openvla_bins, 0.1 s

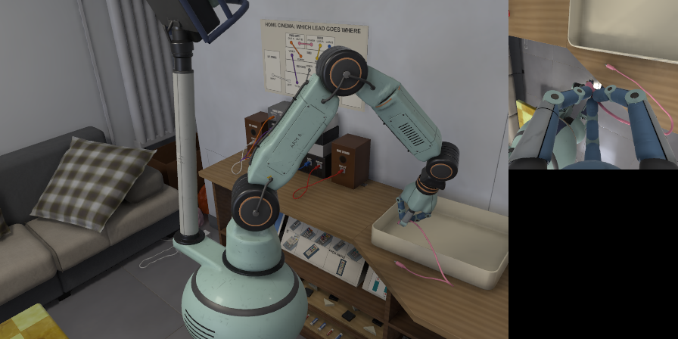R 438 145 1246, -10 66 75, 42 71 -56, 3, tips 0 -11 145, 8 4 137, -9 3 137. Base. Camera 923, -7 -89 -45

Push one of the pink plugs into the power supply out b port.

127 109 121 133 130 133 0 128 128 128 128 128 128 128 128 128 128 128 128
